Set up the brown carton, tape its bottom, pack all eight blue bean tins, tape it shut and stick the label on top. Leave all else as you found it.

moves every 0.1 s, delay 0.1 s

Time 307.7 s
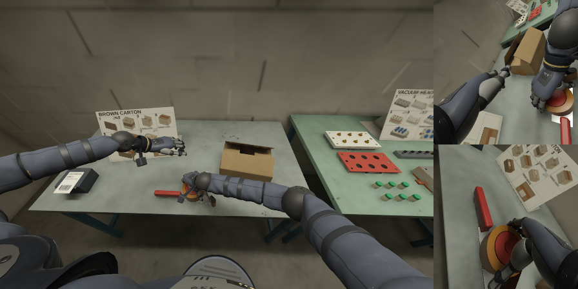C547 R472674338500600500432500573096t516470612i521610622m504600625r488595621l472597606e561605293 L454632356514598510420517442000t564404580i523420605m504416611r486422606l469431591e375567283 E509547

Rt501542513i499476506m500489501r500505500
Rt502534510i500482503m500485500r500499500
Rt502526509i499484503m500485500r500496501
Rt502519508i499486503m500485500r500497501
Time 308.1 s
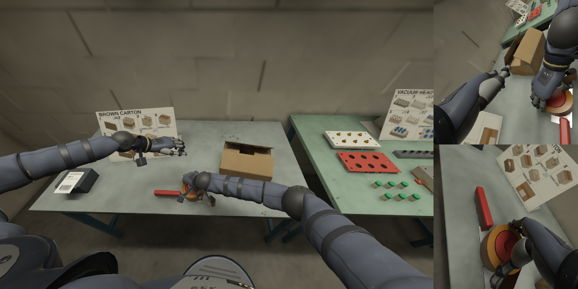C547 R472674338501600499432501573096t514477615i521605624m504603625r488600622l472600605e561605294 L454632356514598510420517443000t564404580i523420605m504416611r486422606l469431591e375567283 E509547

Rt502515508i499491503m500487501r500499500
Rt502511507i500494502m500490501
R500498500
R500488500m500492500r500502500
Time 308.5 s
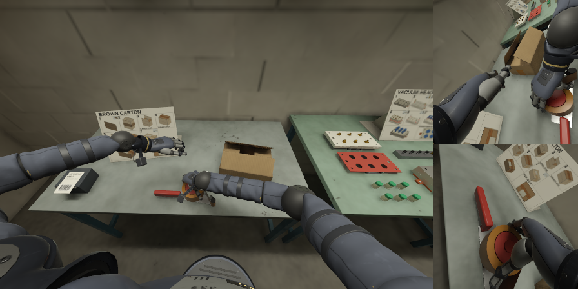C547 R471674338501600499431501573096t515475615i521604624m504601626r487598622l472600605e561605294 L454632356514598510420517442000t564404580i523420605m504416611r486422606l469431591e375567283 E509547

R500473500t501512505
R500458501t500511504i499495501m500492500r500501500
R500451500t499514504i500496501m500497500r500498500
R500448500t499513503i500495502m500499500l500498501e508478514
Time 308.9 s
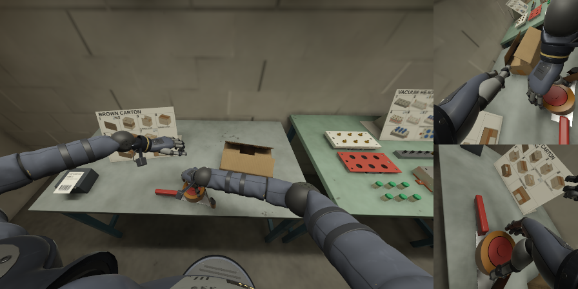C547 R471663338500600500432500573094t517487621i521597626m504594626r487599622l472600605e564602295 L454632356514598510420517443000t564404580i523420605m504416611r486422606l469431591e375567283 E509547

R500500500t499486495i501505499m500498499
Rt499485496i500494498m500496499r500491500l500492504
Rt499497501i500496498m500495500r500489500l500490504
Rt500504502i500495498m500495500r500489500l500490503
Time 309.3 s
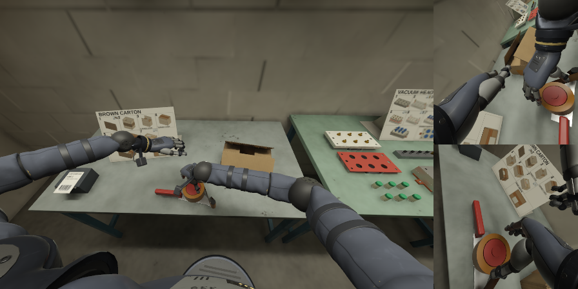C547 R472658338500600500432500573096t515483620i521596627m504591625r487595622l472597606e565599297 L454632356514598510420517442000t564404580i523420605m504416611r486422606l469431591e375567283 E509547

Rt500505502i500494499m500495500r500496500l500496501
Rt500509502i500495500m500496500r500498500l500498500
Rt500510502i500495500
hold
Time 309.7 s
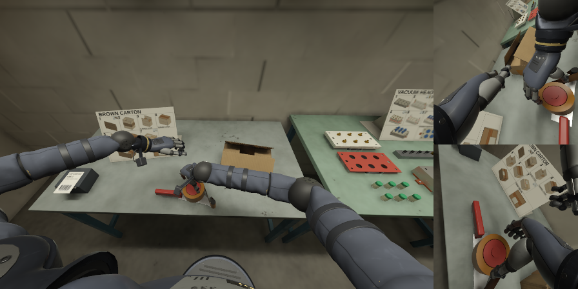C547 R471658338500600500432500573082t515489623i521586625m504585625r487586622l472588609e565599297 L454632356514598510420517442000t564404580i523420605m504416611r486422606l469431591e375567283 E509547

Rt500513500
Rt500513500
Rt500506501i500497500m500499500
Rt501515500i500490499m500495499
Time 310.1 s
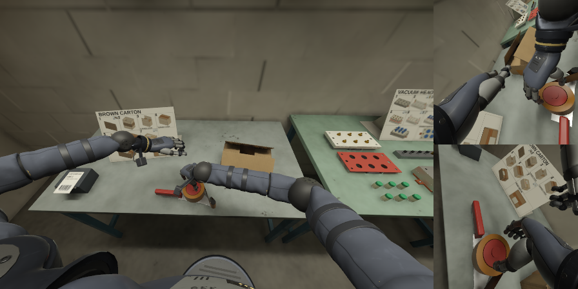C547 R471658338500600500432500573065t515505624i521585625m504584625r487585622l472587609e565599297 L454632356514598510420517442000t564404580i523420605m504416611r486422606l469431591e375567283 E509547

Rt500505501i500498500m500502499r500505499l500505498
Rt498484499i500521497m500522497r500519497l500515494
Rt499460490i500538492m500537492r500532491l500526486
Rt499463489i500538488m500536489r500527492l499526483
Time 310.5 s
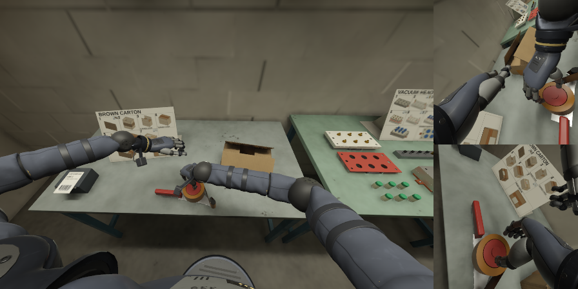C547 R471658338500600500432500573063t515509626i521585625m504588624r487592621l472593607e565600297 L454632356514598510420517442000t564404580i523420605m504416611r486422606l469431591e375567283 E509547

Rt498476488i500524489r500516494l499516488
Rt499490493r500510495l499509492
Rt501496497i500503498r500507496
hold
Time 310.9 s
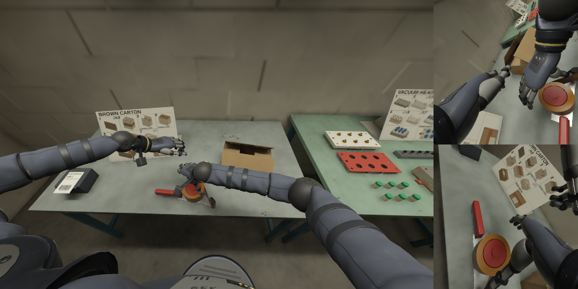C547 R471658338500600500432500573096t513471613i521623612m504624614r487620612l471619591e565600297 L454632356514598510420517443000t564404580i523420605m504416611r486422606l469431591e375567283 E509547

R501502498500497500500
R503505496500492500500t501499499
R505507495500490500500
R505507495500489500500
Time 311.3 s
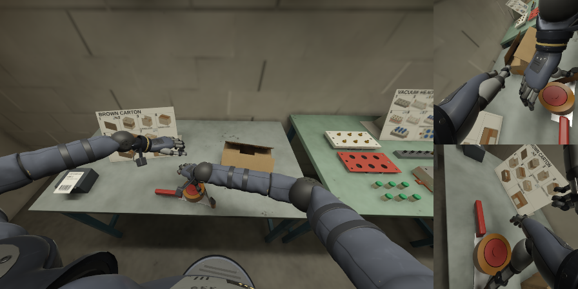C547 R472659337500600500428500569096t515470612i521624612m504624613r487625610l471621589e566599297 L454632356514598510420517442000t564404580i523420605m504416611r486422606l469431591e375567283 E509547

R503510496500491500500
R502514497500494500500
R501518498
R501521499
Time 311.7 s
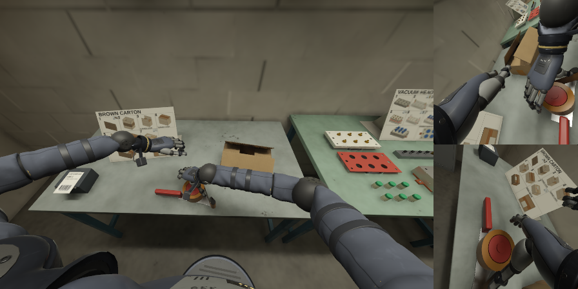C547 R473663336500600500419500559096t515469612i521624612m504624613r487625610l471621589e568599297 L454632356514598510420517442000t564404580i523420605m504416611r486422606l469431591e375567283 E509547

R500522499
R500522500
R500515500
R500506500
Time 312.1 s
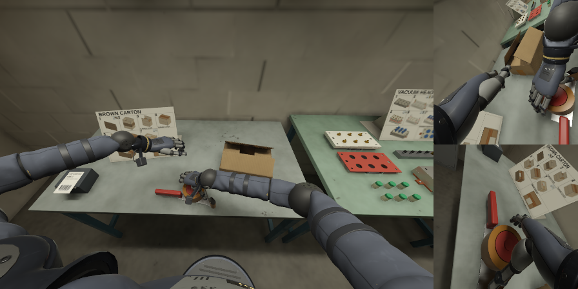C547 R473673335500600500419500559096t515469612i521624612m504624613r487625610l471621589e565603294 L454632356514598510420517442000t564404580i523420605m504416611r486422606l469431591e375567283 E509547

R500501500
Rt500502501i500499501m500498501r500498501l501498502
Rt500508505i500490507m500490507r500490507l501491509
Rt500512507i500488508m500488508r500488509l501489510
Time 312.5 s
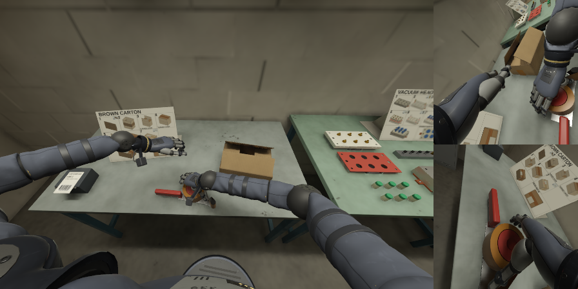C547 R473674335500600500419500559096t516469612i521623612m504624614r487625610l471620589e565604294 L454632356514598510420517442000t564404580i523420605m504416611r486422606l469431591e375567283 E509547

Ri500488508m500489508r500489508l500489509
Rt500506504i500489507m500489506r500488506l500490507
Rt500503502i500489505m500488504r500487504l500490506
Rt500502502i500501499m500488502r500488502l501490506
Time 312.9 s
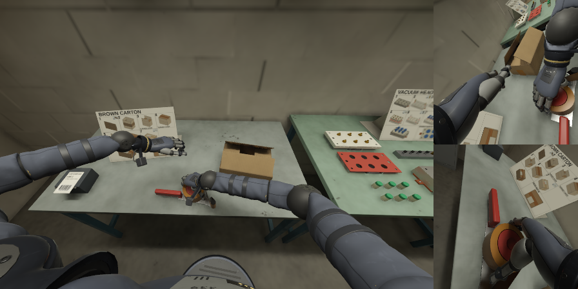C547 R473674335500600500419500559096t515481619i521611621m504610623r487611620l472607601e565604294 L454632356514598510420517442000t564404580i523420605m504416611r486422606l469431591e375567283 E509547

Rt500494496m500489501r500489501
Rt500499499i500499500m500499500r500499500l500499500
Rt500523506i500488505m500497501l500502499
Rt500543508i499479506m500495501r500504499
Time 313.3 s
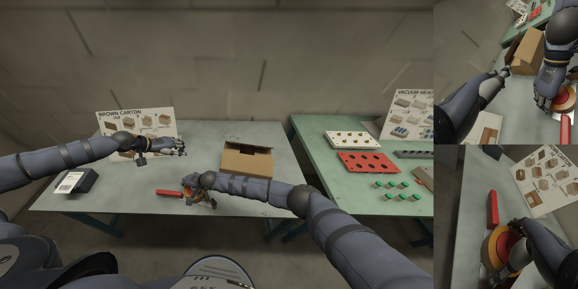C547 R473674335500600500419500559096t516477617i521611621m504600625r487598622l472597606e565604294 L454632356514598510420517442000t564404580i523420605m504416611r486422606l469431591e375567283 E509547

Ri499482504m500492501r500496501
Rt500531505m500490501r500493501
Rm501486500r501490502
Rt501528503i499481505
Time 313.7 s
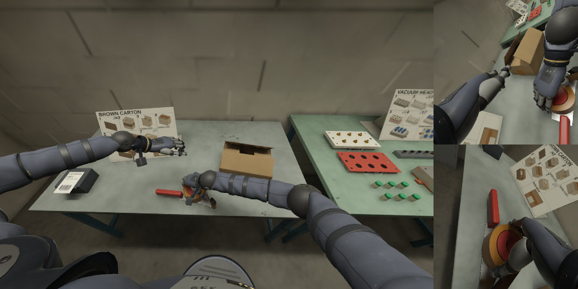C547 R474674336501600500419501559096t515489622i521606623m504605625r487602621l472600605e565604294 L454632356514598510420517443000t564404580i523420605m504416611r486422606l469431591e375567283 E509547

Rt501530503i499480505
Rt500515503i499490503m500492501r500495501
Rt499500500i500498501m500500501r500499500
Rt499499500i500499500m500501501r500501500l500502499
Rt500498499i500500499m500502499r500502500l500503498
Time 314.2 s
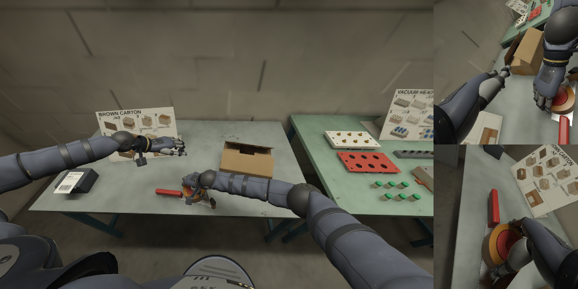C547 R474674336501600499419502559096t515485622i522611622m504606625r487603621l472600605e565603294 L454632356514598510420517443000t564404580i523420605m504416611r486422606l469431591e375567283 E509547

Rt500499500i499502498m500503498r500503500l500504497
Rt501497499i499507495m500507496r500509497l500508495
Rt500489493i499515489m500512492r500516491l499514490
Rt500484488i500515489m500513491r501513492l499515488
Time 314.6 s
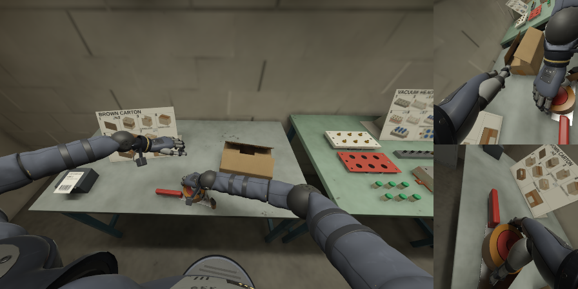C547 R474674335501600500419501559096t515479620i521614619m504612623r487610620l472608600e565604294 L454632356514598510420517443000t564404580i523420605m504416611r486422606l469431591e375567283 E509547

Rt500486487i500510493m500511493r501509494l499509492
Rt500494494i500502499m500506496r500507495l499505495
Rt499501501i500498502
Rt499503503
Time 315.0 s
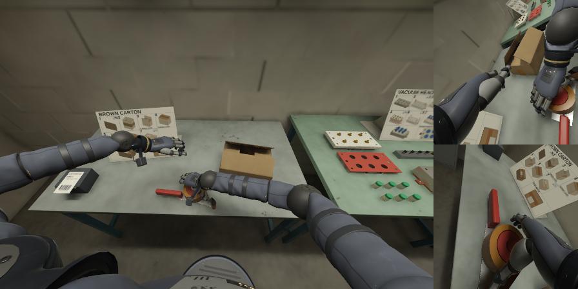C547 R473675335500600500419500559096t515465608i521626611m504624614r488623611l471620590e565604294 L454632356514598510420517443000t564404580i523420605m504416611r486422606l469431591e375567283 E509547

Rt500503502
Rt500502502
R503498500
R507496500t500501501
R508496501t500507504i500491506m500491506r500492506l501493507
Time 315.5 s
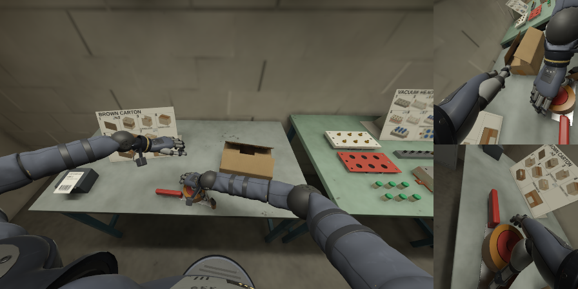C547 R474674335500600500419500559096t515469612i521624612m504624614r487625609l471620589e566604294 L454632356514598510420517442000t564404580i523420605m504416611r486422606l469431591e375567283 E509547

Rt500512507i500487509m500488509r500488509l501490509
R501499500i500488508m500488508r500488508l501489509
Rt501507504i500488507m500488506r500488507l501489508
Rt501504502i500501499m500487504r500488504l500490507
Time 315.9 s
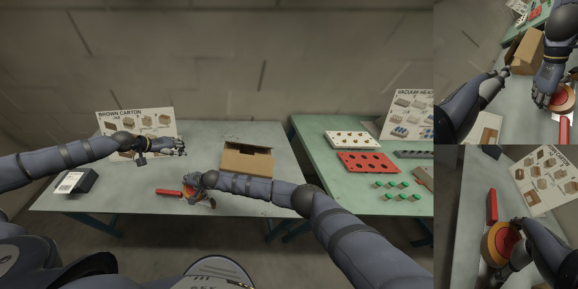C547 R476673336500600500419500559096t515479618i521614619m504614622r487615617l472611598e568603294 L454632356514598510420517442000t564404580i523420605m504416611r486422606l469431591e375567283 E509547

Rt500503502m500488502r500488503l500491506
Rt500506503m500502500r500489501l500492504
Ri501500500m501500500r500492501
Rt500515503i500491504m500495501r500503500l500503498
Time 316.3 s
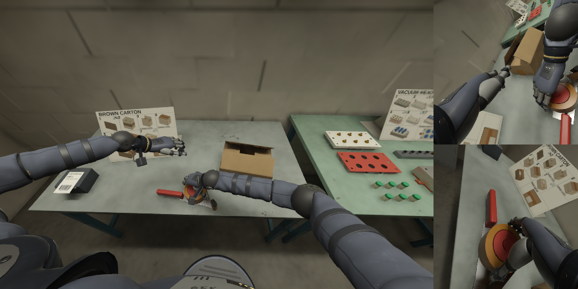C547 R476673336500600500419500559096t515483621i521615619m504604625r487600622l472598605e568603294 L454632356514598510420517442000t564404580i523420605m504416611r486422606l469431591e375567283 E509547

Rt500531504i499482506m500488501
Rt501544502i499477506m500485501r500502500
Rt500537501m501481501r501490501
Rt500543502i499473507m501474499r501489502l499500500
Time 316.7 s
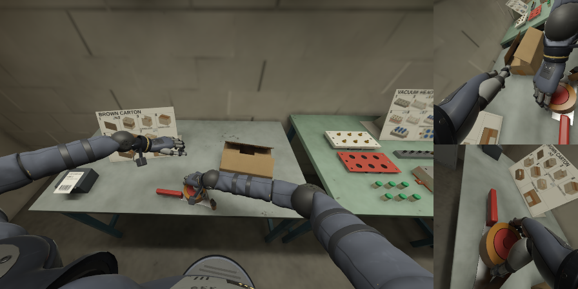C547 R476673336500600500419500559096t516492623i521609622m503607625r487603621l473598606e568603294 L454632356514598510420517443000t564404580i523420605m504416611r486422606l469431591e375567283 E509547

Rm501473499l499499501
hold
Rt500547502i499474506m501476499r501493501
hold
R501496500
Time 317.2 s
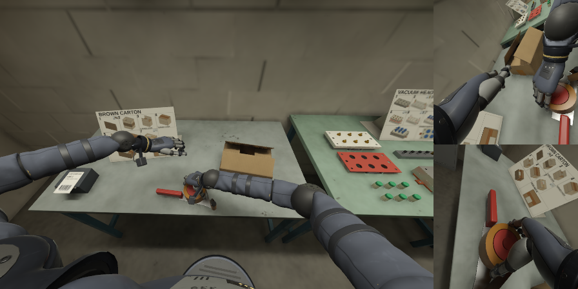C547 R476673336500600500419500559096t516488623i521608623m503604625r487600622l472597606e568603294 L454632356514598510420517442000t564404580i523420605m504416611r486422606l469431591e375567283 E509547

R501486500
R500471500
R500458500
R500448499t499548503i498476506e510478513
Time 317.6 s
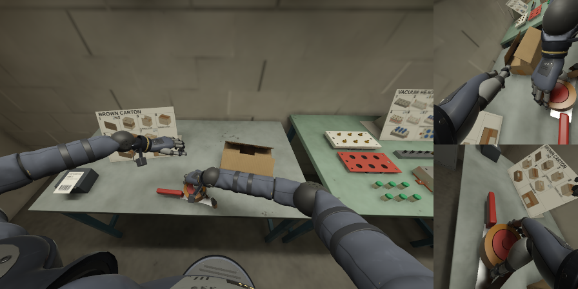C547 R476667336500600500419500559096t516488623i522608623m503604625r487600622l472597606e570601295 L454632355514598510420517442000t564404580i523420605m504416611r486422606l469431591e375567282 E509547

R500445500e509474514
R500445500e507474513
R499445500t499550503m502478500e505475512
R499445500e504474512
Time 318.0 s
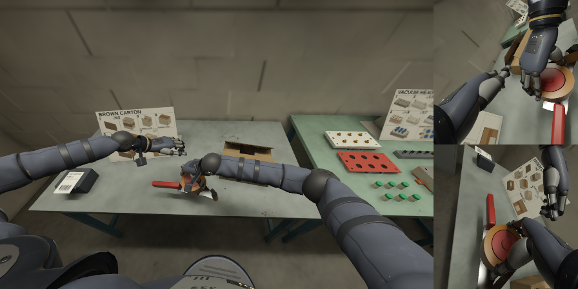C547 R476645336500600500419500559096t515486622i523608623m503603625r487599622l472597606e573592300 L454632356514598510420517442000t564404580i523420605m504416611r486422606l469431591e375567283 E509547

R500445499i496477505e503472512
R500450500e502474510
R500460501e500480507
R500474501m502480499r502497500e500487504 Lt506503501
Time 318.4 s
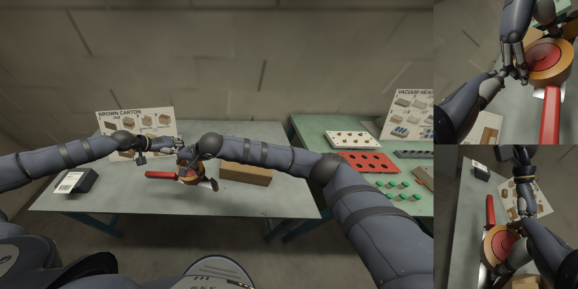C547 R476621335500600500419500559096t515485622i523608623m503602626r487598623l472597606e575579306 L454632356514598510420518442000t560402579i523420605m504416611r486422606l469431591e375567283 E509547

R500488501e500494502 Lt506503501
Re500500500 Lt502501501
hold
Rt501552503i495478505r502495500 Lt501501500
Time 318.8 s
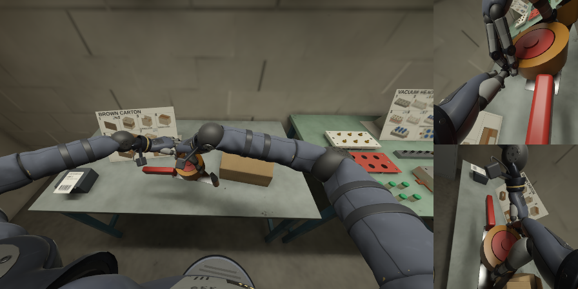C547 R476617335500600500419500559096t514485622i523608623m503602626r487599622l472597606e574577306 L454632355514598510420517442000t565405580i523420605m504416611r486422606l469431591e375567283 E509547

Lt499500499
Lt500500499
hold
Ri495479505m503480499r502494501
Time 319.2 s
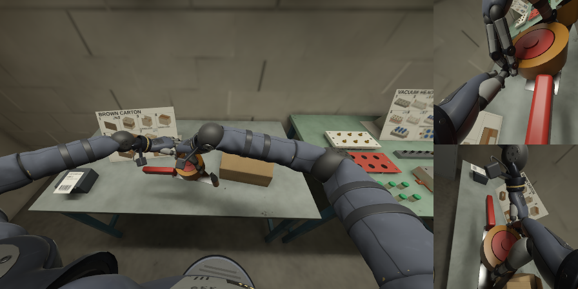C547 R476617336500600500419500559096t515485622i523608623m503602626r487599622l472597606e574578306 L454632356514598510420517442000t563404580i523420605m504416611r486422606l469431591e375567283 E509547

Lt502501500
hold
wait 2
B500500495
B500500481
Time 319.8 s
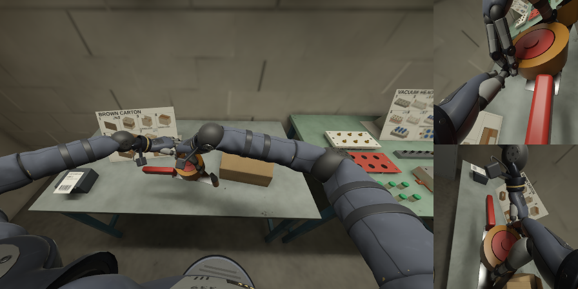C547 R476617336500600500419500559096t515485622i523608623m503602626r487598622l472597606e574578306 L454632356514598510420517442000t564404580i523420605m504416611r486422606l469431591e375567283 E509547

B500500464
Rt502552503i494480505 L503499500t502501500 B500500455
B500500458
B500500472
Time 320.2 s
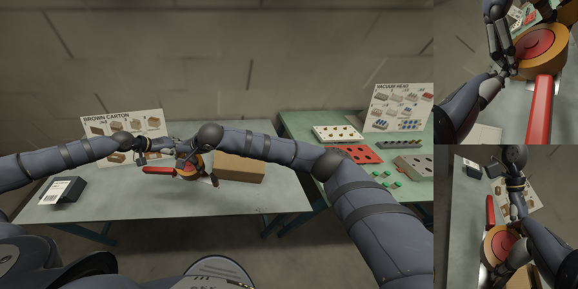C547 R476617336500600500419500559096t515485622i522607624m503602626r487598622l472597606e575578306 L454632356514598510420518442000t564404580i523420605m504416611r486422606l469431591e375567283 E509547

hold
R496498499500499500500 L496500498t503501499
Rt499552503m503480499
hold
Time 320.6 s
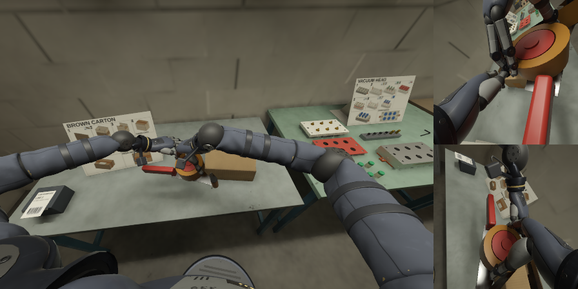C547 R476617336500600500419500559096t517485622i522608623m503602626r487598622l472597606e574578306 L454632356514599510420517442000t564404580i523420605m504416611r486422606l469431591e375567283 E509547

hold
L503499499
hold
Rt498552502r503494500
